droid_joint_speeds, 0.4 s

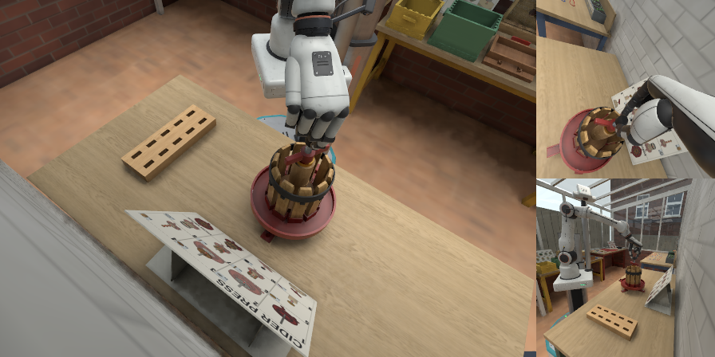R joints -73 3 105 6 43 -38, 173 577 337, 0 0 -100, 1 100 0, 11, tips 22 43 176, 22 86 178, 10 64 89, -15 61 80, -31 59 72. Torso joints 512. Base. Camera 383 941 783, -18 -51 -84, -98 20 8

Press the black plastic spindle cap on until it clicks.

[0.00, 0.03, 0.02, 0.03, -0.05, 0.00, 1.00, 0.000, 0.000, 0.000, 0.000, 0.000, 0.000, 0.000, 0.000, 0.000, 0.000, 0.000, 0.000, 0.000, 0.000, 0.000, 0.000, 0.000, 0.000, 0.000]
